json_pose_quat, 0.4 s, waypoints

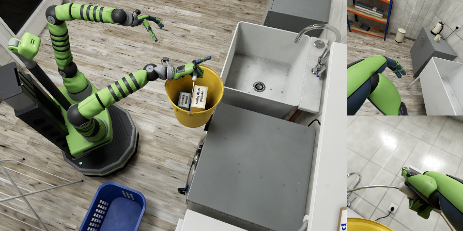R 688 -470 1235, 69 -40 -60, 52 -30 80, 0, tips 61 117 89, 22 36 58, 5 36 54. L 648 4 1098, 49 -56 -67, -58 -78 23, 118, tips 15 27 141, 23 -110 144, 6 -110 144. Camera 306 -1035 2249, 15 41 -90, 90 -43 -5
{"right": {"position": [0.688, -0.470, 1.235], "rotation": [0.386, 0.777, 0.446, 0.221], "gripper": 0.000, "thumb": [0.061, 0.117, 0.089], "index": [0.022, 0.036, 0.058], "middle": [0.005, 0.036, 0.054]}, "left": {"position": [0.648, 0.004, 1.098], "rotation": [0.224, 0.881, -0.240, 0.342], "gripper": 0.118, "thumb": [0.015, 0.027, 0.141], "index": [0.023, -0.110, 0.144], "middle": [0.006, -0.110, 0.144]}}

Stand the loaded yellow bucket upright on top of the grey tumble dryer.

{"right": {"position": [0.712, -0.586, 1.257], "rotation": [0.409, 0.789, 0.409, 0.210], "index": [0.022, 0.038, 0.058], "middle": [0.005, 0.039, 0.053]}}
